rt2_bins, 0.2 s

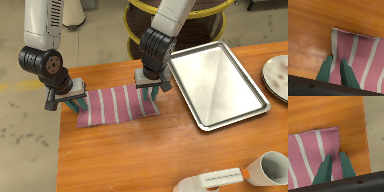R 584 -493 14, 0 8 -100, 4 -100 -8, 21. L 576 -241 14, 0 -8 -100, 4 -100 8, 22. Camera 945 -308 654, -50 6 -86, 15 99 -1

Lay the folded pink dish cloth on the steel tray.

0 128 131 128 131 128 128 229 128 124 128 128 128 128 227
